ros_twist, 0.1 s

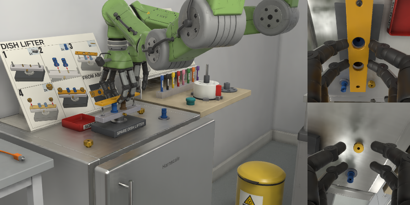R 568 -217 95, 0 0 -100, 24 -97 0, 37, tips 18 -26 147, 18 26 147, -18 26 147, -18 -26 146. L 516 -42 105, 0 0 -100, 100 -9 0, 26, tips 18 20 146, 18 -21 146, -18 -21 146, -18 21 146. Base. Camera -214 927 422, 51 -82 -27, -85 -53 1

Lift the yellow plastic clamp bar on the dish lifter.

right_twist: {linear: {x: -0.001, y: 0.006, z: 0.005}, angular: {x: 0.01, y: 0.01, z: -0.09}}
right_gripper: {position: 0.036}
right_thumb: {thumb_x: 0.000, thumb_y: 0.013, thumb_z: 0.000}
right_index: {index_x: 0.000, index_y: 0.000, index_z: 0.000}
right_middle: {middle_x: 0.000, middle_y: -0.019, middle_z: 0.001}
right_ring: {ring_x: 0.000, ring_y: 0.014, ring_z: 0.000}
left_twist: {linear: {x: 0.002, y: -0.001, z: 0.010}, angular: {x: 0.00, y: 0.00, z: 0.00}}
left_gripper: {position: 0.011}
left_thumb: {thumb_x: 0.000, thumb_y: 0.000, thumb_z: 0.000}
left_index: {index_x: 0.000, index_y: 0.000, index_z: 0.000}
left_middle: {middle_x: 0.000, middle_y: 0.000, middle_z: 0.000}
left_ring: {ring_x: 0.000, ring_y: 0.000, ring_z: 0.000}
cmd_vel: {linear: {x: 0.000, y: 0.000}, angular: {z: 0.00}}
